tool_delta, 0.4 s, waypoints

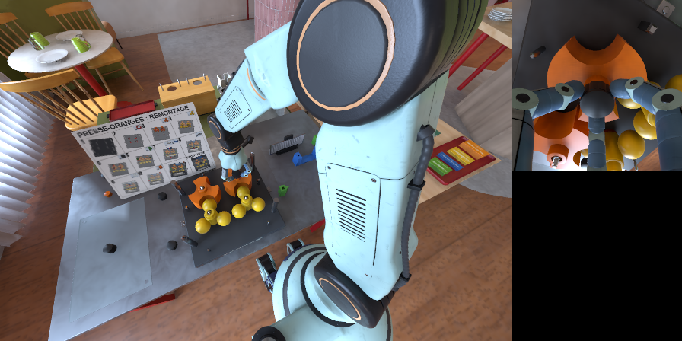R -75 557 338, 0 100 0, 36 0 -93, 30, tips 0 -23 146, 21 11 146, -19 11 146. Base. Camera 1489, 0 85 53, 100 0 0

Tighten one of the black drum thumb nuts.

R500500501500500552485t500503499i493497497m505497498 B500500500
